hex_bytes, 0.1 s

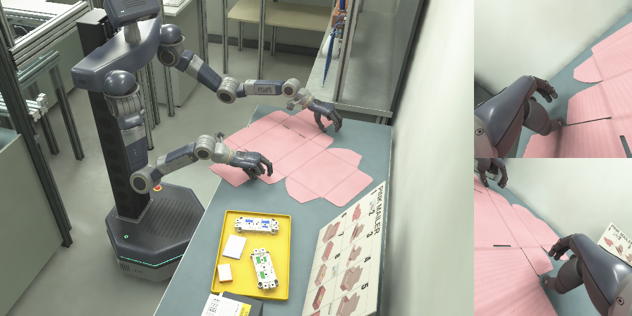R 91 1077 1196, 50 87 -5, 86 -50 -7, 40, tips 15 21 124, 24 75 125, 6 75 125, -10 40 66, -21 39 60. L 390 1078 1478, 40 89 -22, -78 46 43, 39, tips 15 -21 124, 24 -75 125, 6 -75 126, -10 -40 66, -22 -39 60. Base. Camera 1954, 0 64 77, 100 0 0

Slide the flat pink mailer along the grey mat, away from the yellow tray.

8108028077FD8247BE89A8017F480480080080080080080080080080080080080080A8317EA8068148238D37FB80D7FD800800800800800800800800800800800800800800800
